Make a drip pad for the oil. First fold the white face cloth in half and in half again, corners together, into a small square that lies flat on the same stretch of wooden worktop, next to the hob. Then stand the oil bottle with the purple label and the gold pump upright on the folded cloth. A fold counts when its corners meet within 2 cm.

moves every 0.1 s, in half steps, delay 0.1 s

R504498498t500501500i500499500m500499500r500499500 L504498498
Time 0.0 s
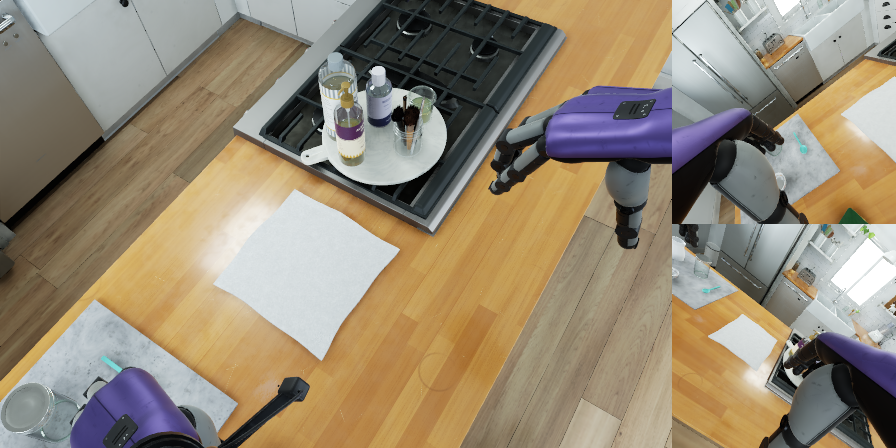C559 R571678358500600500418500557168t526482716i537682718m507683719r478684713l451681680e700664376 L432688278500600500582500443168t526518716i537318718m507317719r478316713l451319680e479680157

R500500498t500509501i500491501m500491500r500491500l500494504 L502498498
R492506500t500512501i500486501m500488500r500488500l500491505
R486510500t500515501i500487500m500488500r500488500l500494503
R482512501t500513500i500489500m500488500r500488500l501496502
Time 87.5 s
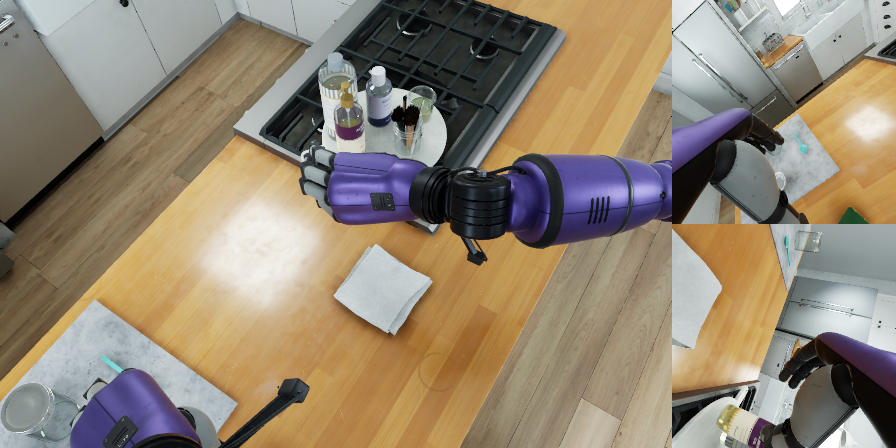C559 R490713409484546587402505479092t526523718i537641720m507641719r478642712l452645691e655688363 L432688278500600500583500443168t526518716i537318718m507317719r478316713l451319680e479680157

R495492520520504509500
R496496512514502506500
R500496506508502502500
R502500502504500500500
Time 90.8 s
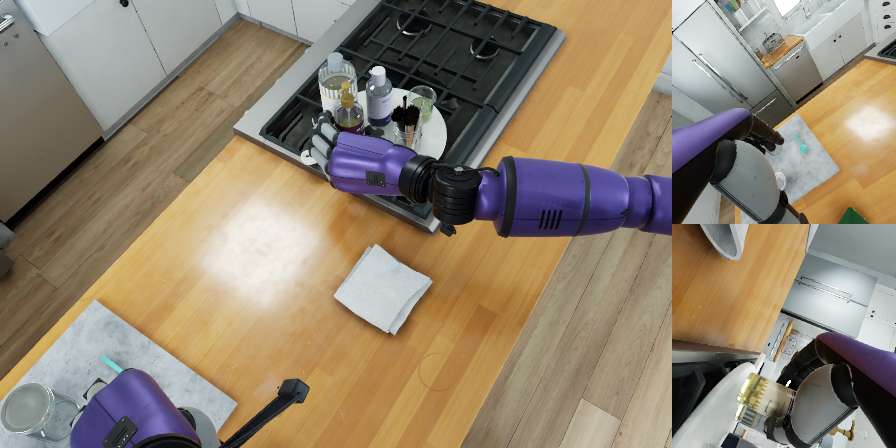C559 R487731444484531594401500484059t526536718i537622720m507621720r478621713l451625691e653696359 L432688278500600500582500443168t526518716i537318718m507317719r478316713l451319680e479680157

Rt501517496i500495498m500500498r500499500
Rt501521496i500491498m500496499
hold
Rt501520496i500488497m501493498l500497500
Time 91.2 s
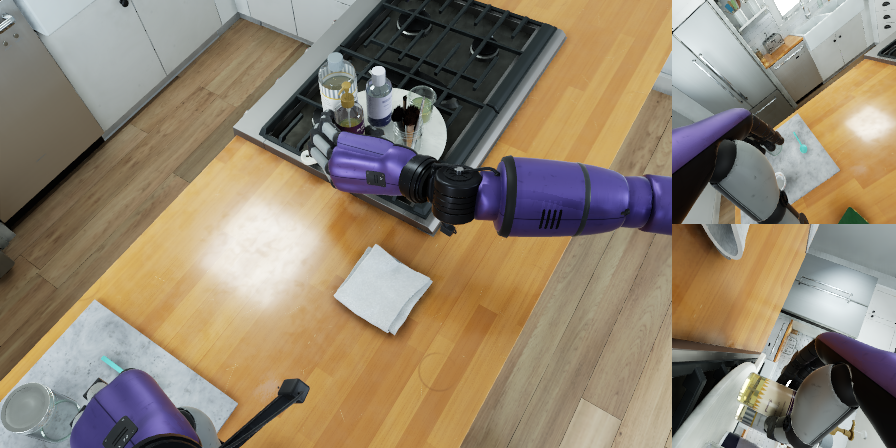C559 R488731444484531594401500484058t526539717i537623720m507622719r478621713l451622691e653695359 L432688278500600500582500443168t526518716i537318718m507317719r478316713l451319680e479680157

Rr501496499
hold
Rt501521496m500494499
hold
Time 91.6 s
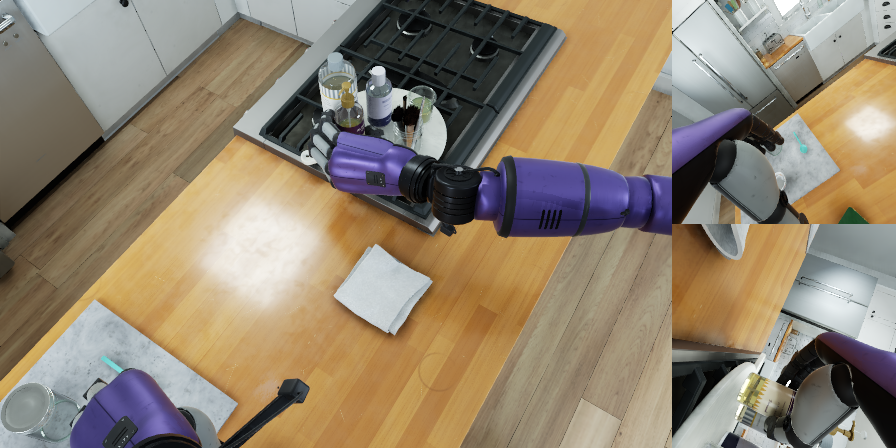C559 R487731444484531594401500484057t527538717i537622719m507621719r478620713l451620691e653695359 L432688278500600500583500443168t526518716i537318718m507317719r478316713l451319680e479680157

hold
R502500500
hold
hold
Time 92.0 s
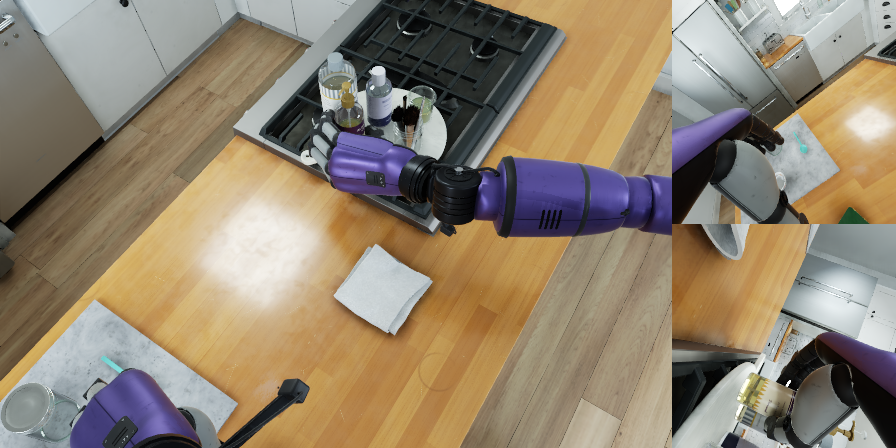C559 R487731444484531594401500484057t526538718i537622719m507621719r478620713l451620691e653695359 L432688278500600500582500443168t526518716i537318718m507317719r478316713l451319680e479680157

hold
hold
hold
Ri499489498r500497499l501498500
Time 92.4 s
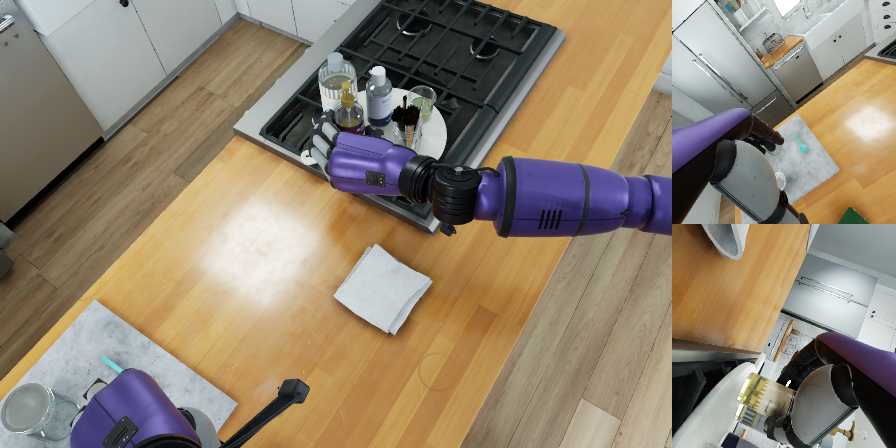C559 R487731444484531594401500484057t526538718i537622719m507621719r478620713l451620691e653695359 L432688278500600500582500443168t526518716i537318718m507317719r478316713l451319680e479680157

hold
hold
R504488496
R504478490
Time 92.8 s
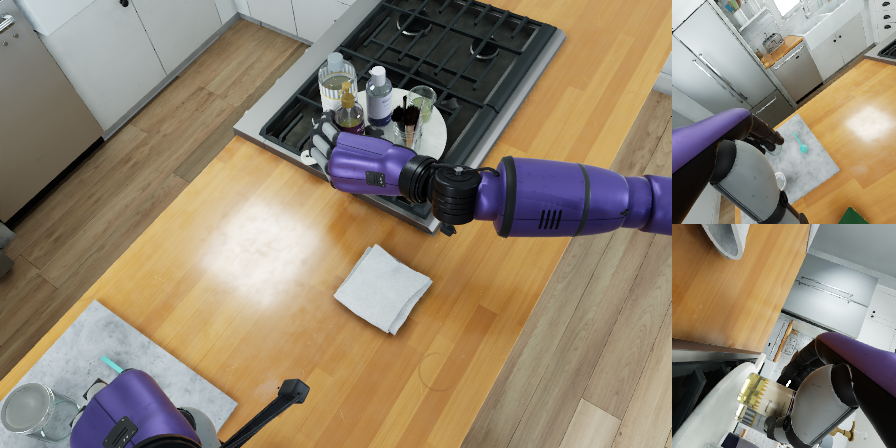C559 R487731444484531594401500484057t526538718i537622719m507621719r478620713l452620692e653695359 L432688278500600500582500443168t526518716i537318718m507317719r478316713l451319680e479680157

R505462480
R507454470
R510458452
R514470435
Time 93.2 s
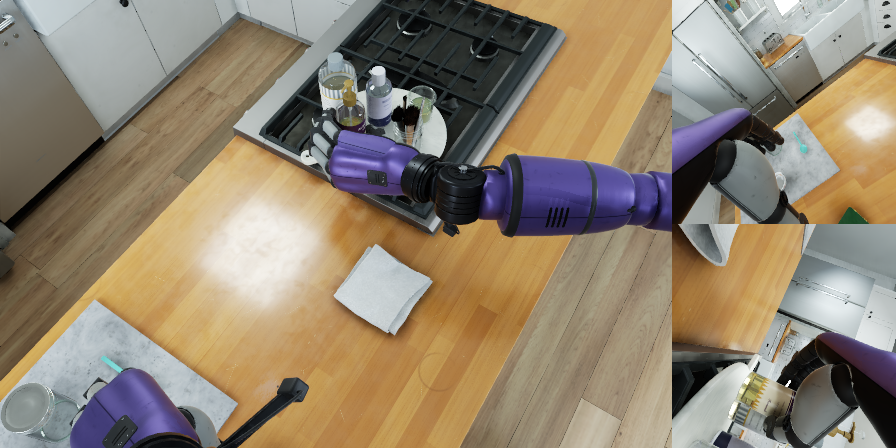C559 R488726440484531594401500483057t528538718i537622719m507621719r478620712l452619691e655694361 L432688278500600500582500443168t526518716i537318718m507317719r478316713l451319680e479680157

R515482419e488512490
R517488411502502500500e486518486
R517496407e483524481
R519498405e479526477
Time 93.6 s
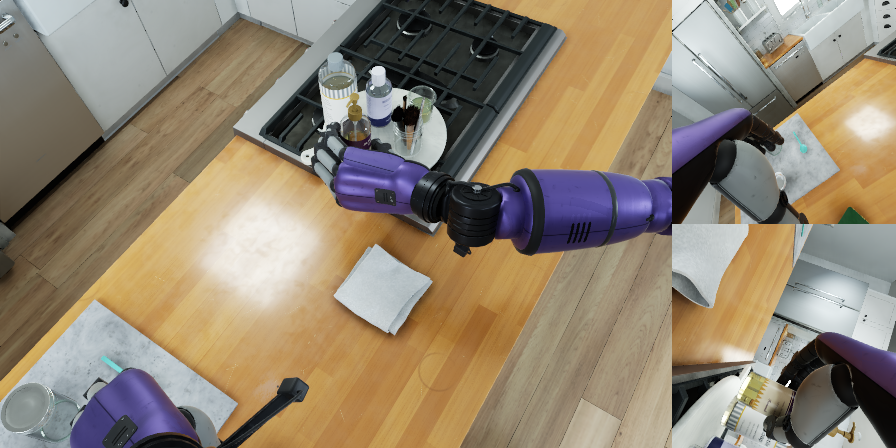C559 R491722424483531593402499482057t528538718i537622719m507621719r478620712l452619691e660696361 L432689278500600500582499443168t526518716i537318718m507317719r478316713l451319680e479680157

R519502405e475528475
R517504405e473530475
R517506405e471530473
R519506405e471530473
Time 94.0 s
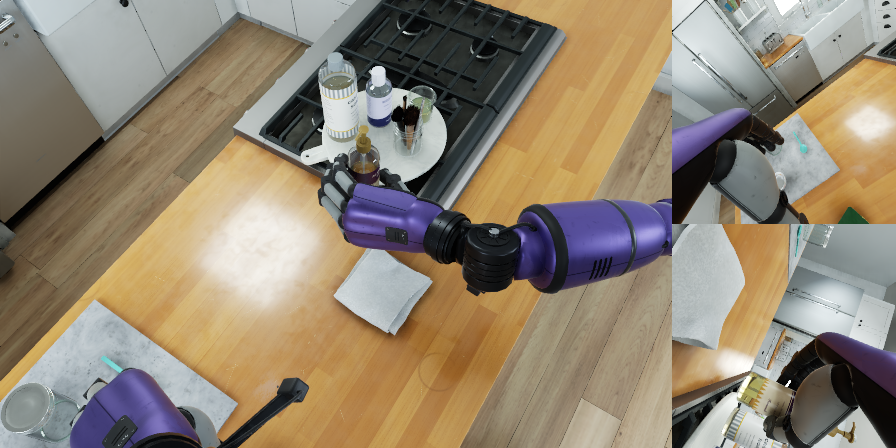C559 R495723404482531593402499482057t528538718i537622719m507621719r478620712l452619691e662701358 L432688278500600500582500443168t526518716i537318718m507317719r478316713l451319680e479680157

R519504405
R519506405t498521496m500495499l501501500
R517506405
R519512407
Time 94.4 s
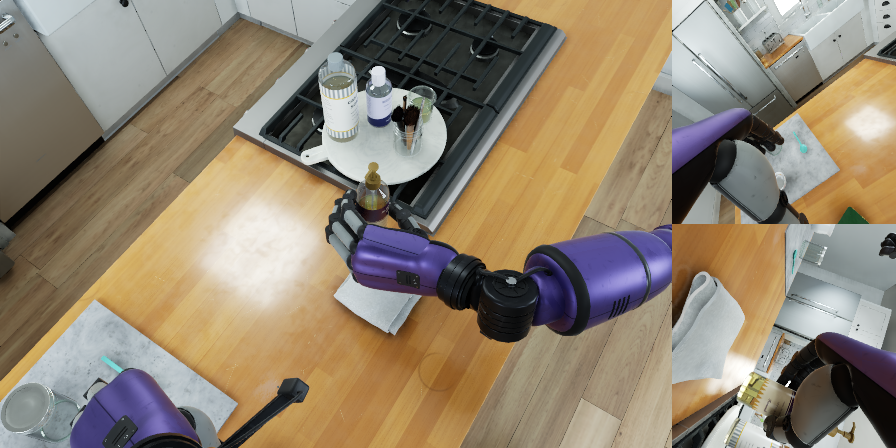C559 R498724384482531593402498482057t528538718i537622719m507621719r478620712l452619691e662707354 L432688278500600500582500443168t526518716i537318718m507317719r478316713l451319680e479680157

R515518415
R514528429e471526467
R510534450e475522473
R509538466e481520477
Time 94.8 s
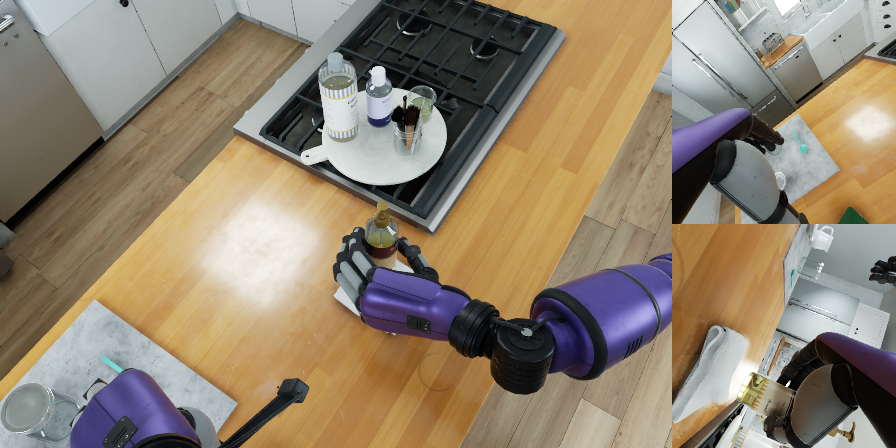C559 R501729367483531593402499482057t527538718i537622719m507621719r478620712l453620692e660714348 L432688278500600500582500443168t526518716i537318718m507317719r478316713l451319680e479680157

R505536482
R502526490
R502514494l499500499
hold
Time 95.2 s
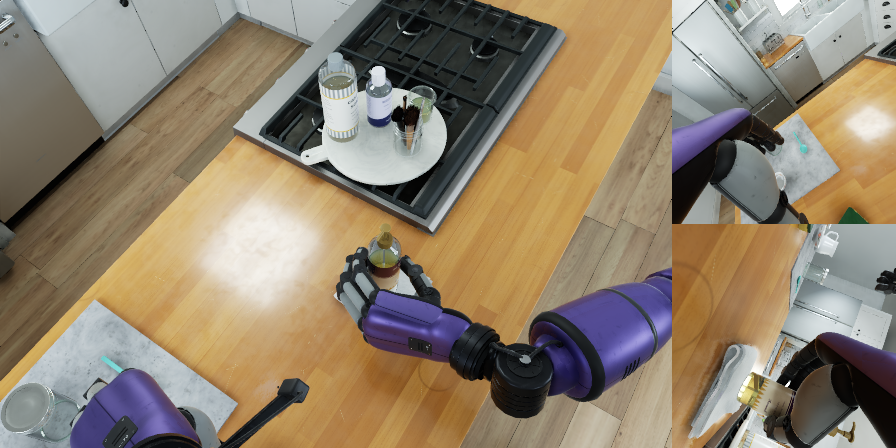C559 R502736362484530594401499484057t527538718i537622719m507621719r478620712l453620692e660718344 L432688278500600500583500443168t526518716i537318718m507317719r478316713l451319680e479680157

hold
hold
R502498500
R502502500
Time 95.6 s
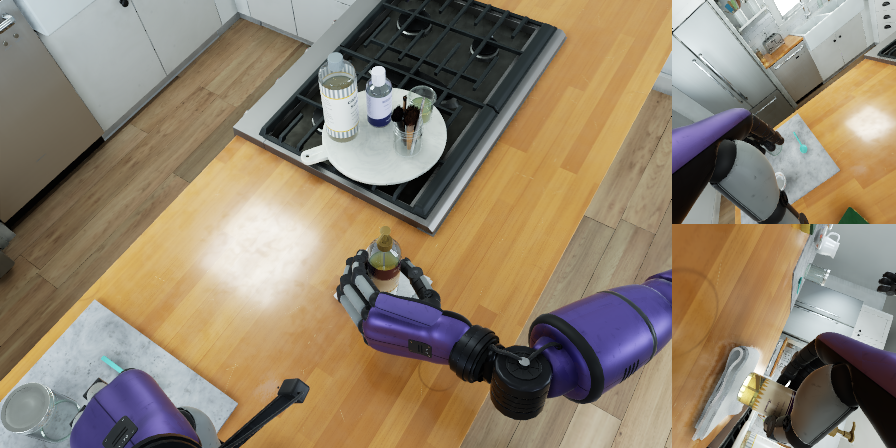C559 R502737362484531594401500483057t527538718i537622719m507621719r478620712l452620691e660718344 L432688278500600500582500443168t526518716i537318718m507317719r478316713l451319680e479680157

R502504498
R504506498
R504506498
R502508498
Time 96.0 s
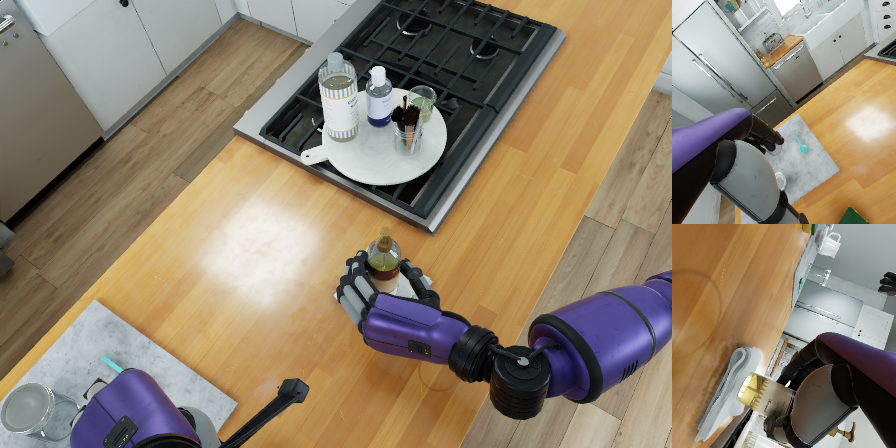C559 R502739362484531594401500483057t527538718i537622719m507621719r478620712l452620691e660719344 L432689278500600500582500443168t526518716i537318718m507317719r478316713l451319680e479680157

R502508498
R502508498
R502506498t497521496i500489498
R502508498
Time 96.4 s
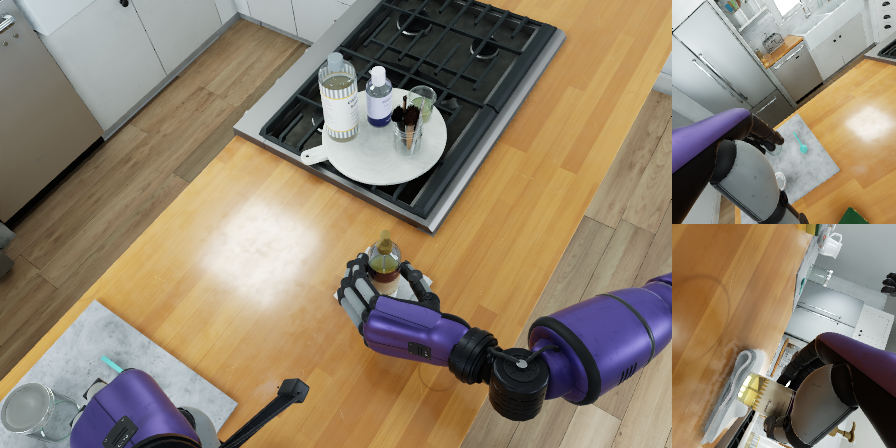C559 R502741362484531594401499483057t527538718i536622719m507621719r478620712l452620691e661719343 L432689278500600500583500443168t526518716i537318718m507317719r478316713l451319680e479680157

R502510498
R504512498
R504512498
R502496500500500500500 L502498498
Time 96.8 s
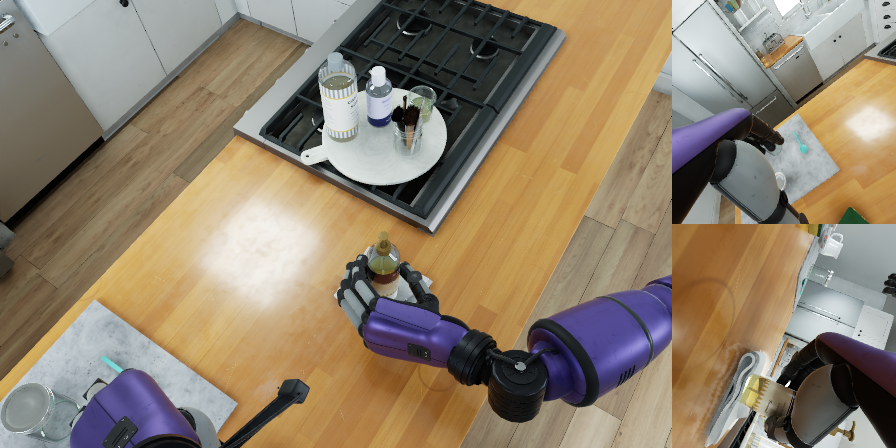C559 R502743362484530594401499483057t525538718i537622720m507621719r478620713l451620691e661720342 L432688278500600500582500443168t526518716i537318718m507317719r478316713l451319680e479680157

hold
hold
R504500498
Rt501521496r500498499
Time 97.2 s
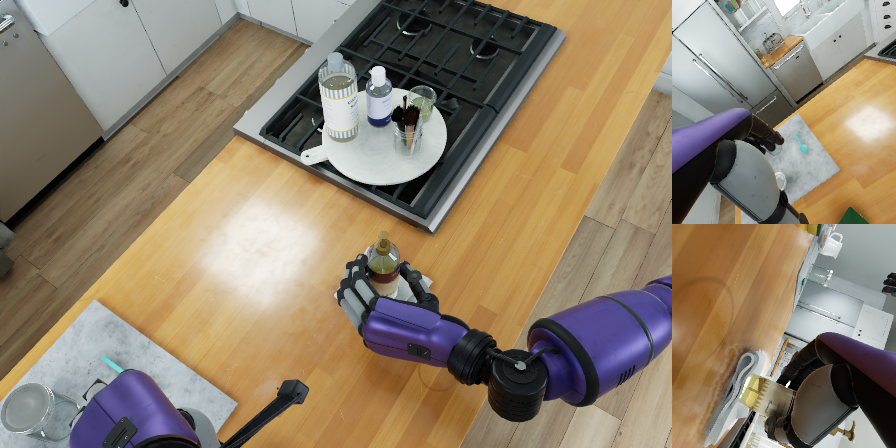C559 R502742362484531594401499484057t525538718i537622719m507621719r478621713l451620691e661720342 L432689278500600500583500443168t526518716i537318718m507317719r478316713l451319680e479680157

hold
R502496498
hold
L504498498
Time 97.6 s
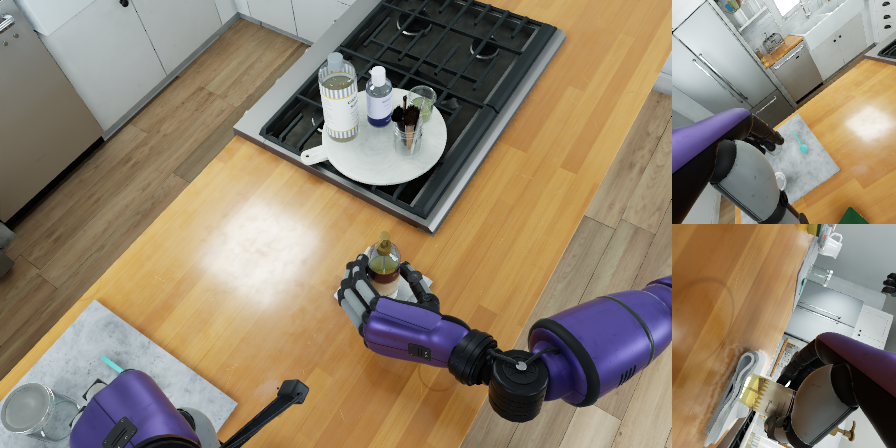C559 R502742362484531594401499483057t526538718i537622720m507621719r478621712l451620691e661720342 L432688278500600500583500443168t526518716i537318718m507317719r478316713l451319680e479680157

hold
R502500500t500519496i500490498m501496499
Rt500508499i500496500m500498500r500499500
R504502500t500499500i500501500m500501500r500501500l500501500
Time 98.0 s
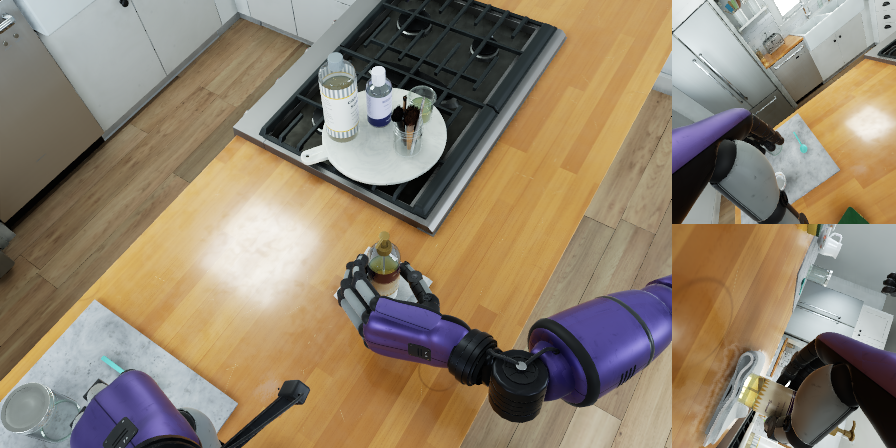C559 R502742362484531594401499483057t526538718i537622720m507621719r478621712l451620691e661720342 L432689278500600500583500444168t526518716i537318718m507317719r478316713l451319680e479680157

R504500498500500498500t500498500i500502500m500502500r500502500l500502500
Rt500497500i500503500m500503500r500503500l500504500
Rt500497500i500503500m500504500r500504500l500505500
Rt500492500i500510500m500510500r500511500l500515500
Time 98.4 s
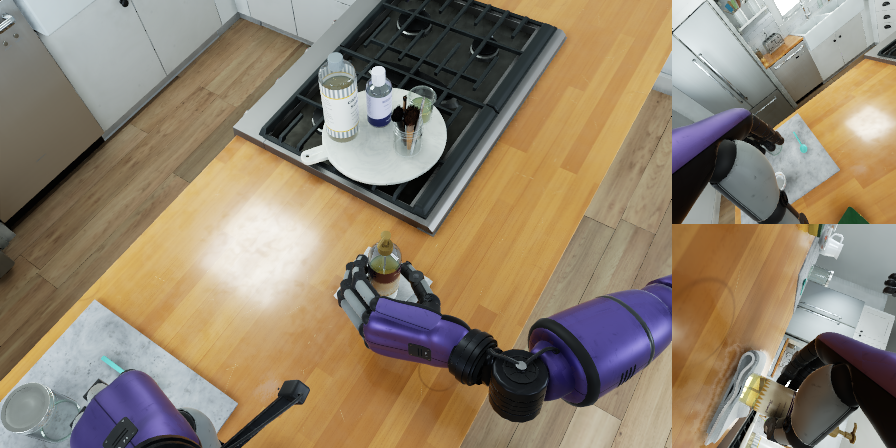C559 R503742362484531594401500483062t526535718i537625720m507623720r478623712l451622691e661720342 L432689278500600500582500443168t526518716i537318718m507317719r478316713l451319680e479680157

Rt500485500i500516500m500517500r500518500l500522500
Rt501488500i500515500m500516500r500517500l501517500
Rl501510500
R502498500
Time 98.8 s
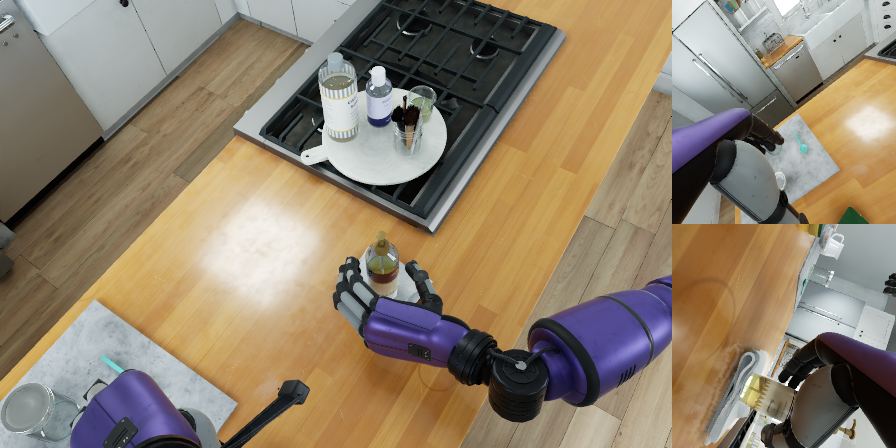C559 R503742362484531594401500483092t526522718i537640720m507640720r478641712l451644691e661720342 L432689278500600500582500443168t526518716i537318718m507317719r478316713l451319680e479680157

hold
hold
hold
hold
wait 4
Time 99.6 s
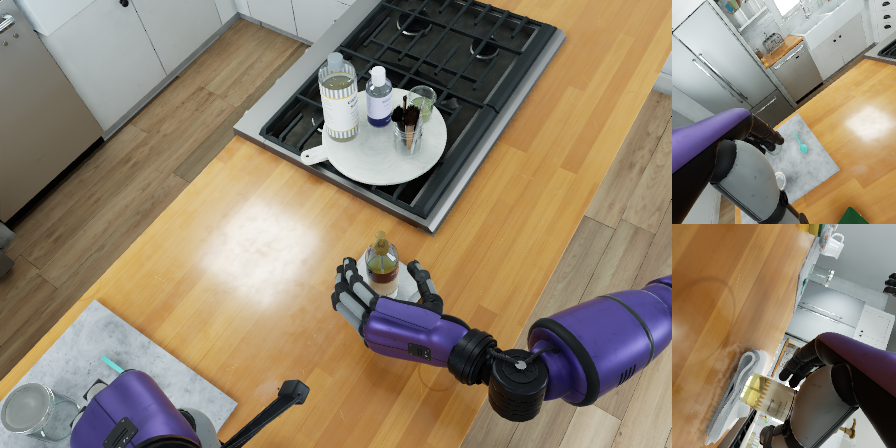C559 R503742362484531594401500484097t526521718i537643720m507644720r478644712l452648691e661720342 L432689278500600500582500443168t526518716i537318718m507317719r478316713l451319680e479680157

hold
R502496498
R504494490
R505490478
R507486464
R508482454
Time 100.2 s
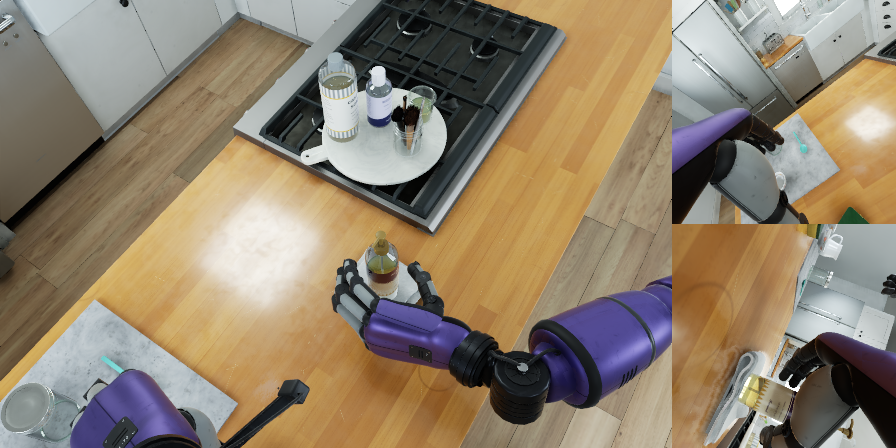C559 R503742360484531594401500483097t526521718i537643720m507644720r478644712l452648691e661720342 L432689278500600500582500443168t526518716i537318718m507317719r478316713l451319680e479680157

R510474442
R514466433
R514452427e459506479
R513440425e451502480
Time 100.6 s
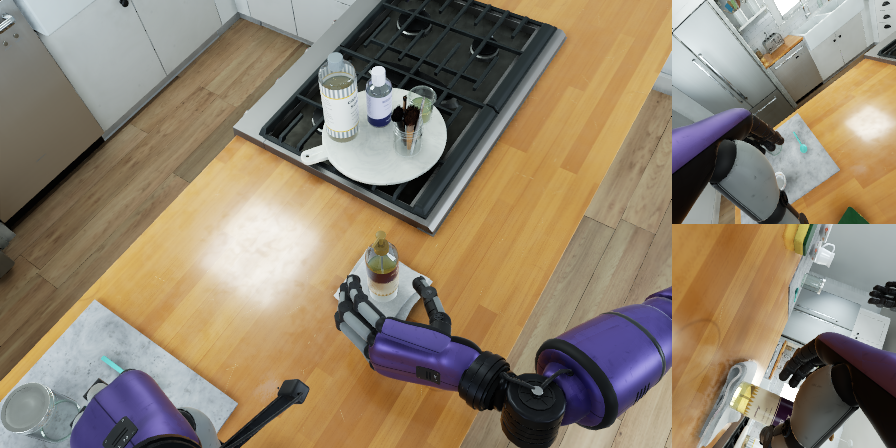C559 R505737349483531594402499483097t526521718i537643720m507644720r478644712l452648691e658723339 L432689278500600500582500443168t526518716i537318718m507317719r478316713l451319680e479680157

R510434434e447500480
R508436444e447500480
R507444458e451498484
R507450464e455496486
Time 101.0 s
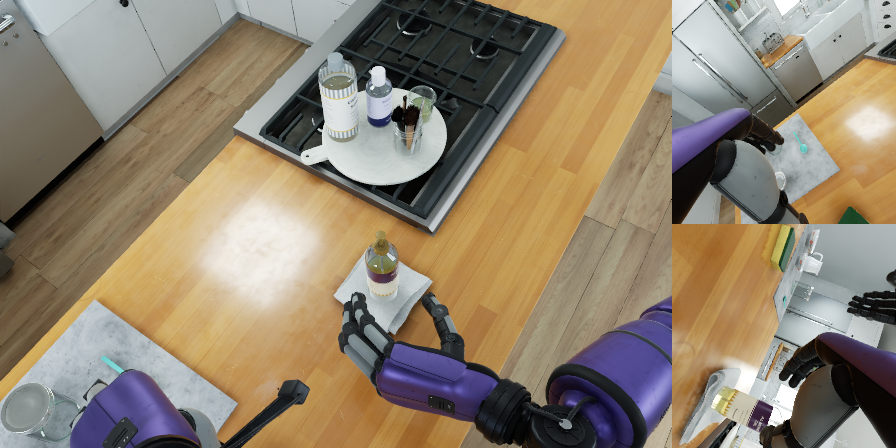C559 R507724335483531594402499482097t526521718i537643720m507644720r478644712l452648691e652723336 L432689278500600500583500443168t526518716i537318718m507317719r478316713l451319680e479680157

R505462472
R503470478
R504482488
hold
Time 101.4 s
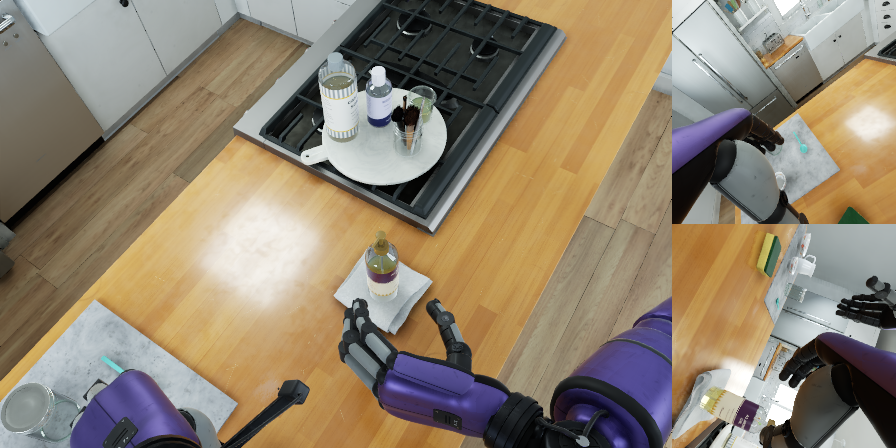C559 R508716329484531594401500483097t526521718i537643720m507644720r478644712l452648691e646723334 L432689278500600500583500443168t526518716i537318718m507317719r478316713l451319680e479680157

hold
hold
hold
hold
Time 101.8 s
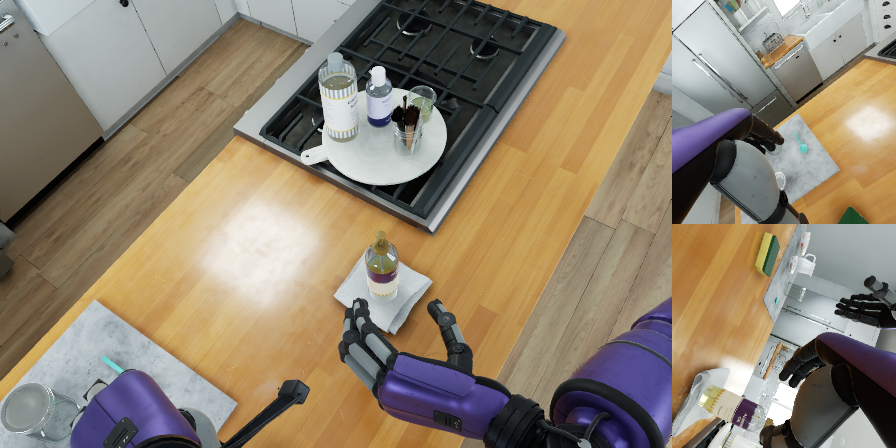C559 R508715329484531594401500484097t526521718i537643720m507644720r478644712l452648691e645723333 L432689278500600500582500443168t526518716i537318718m507317719r478316713l451319680e479680157

hold
hold
hold
hold
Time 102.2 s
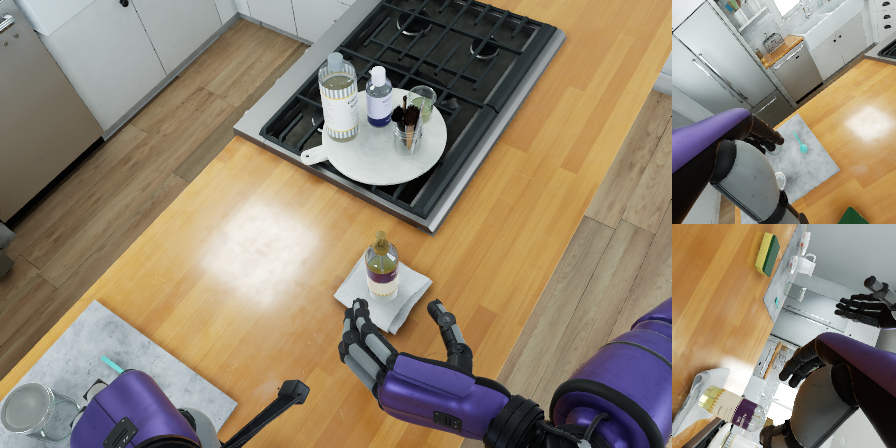C559 R508715329484531594401500484097t526521718i537643720m507644720r478644712l452648691e645723333 L432689278500600500582500443168t526518716i537318718m507317719r478316713l451319680e479680157

hold
hold
hold
hold
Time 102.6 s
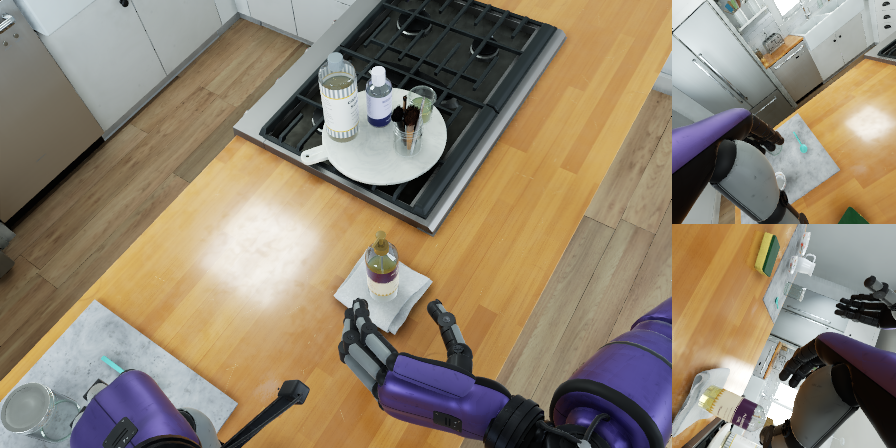C559 R508715329484531594401500484097t526521718i537643720m507644720r478644712l452648691e645723333 L432689278500600500582500443168t526518716i537318718m507317719r478316713l451319680e479680157

done
